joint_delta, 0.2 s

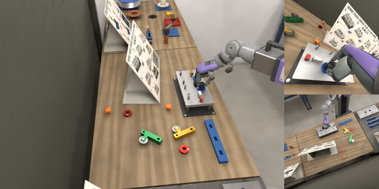R joints 65 85 66 26 -56 -45, 384 -536 110, 1 0 -100, 87 -48 1, 3, tips 12 31 121, 16 65 123, 7 33 70, -8 29 64, -17 31 56. Torso joints 708. Base. Camera 815 267 834, -12 -74 -67, -98 20 -5

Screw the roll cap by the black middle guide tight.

R499500499496502507497t504510496i502491498m500500500r500500499l500500501 B500500500
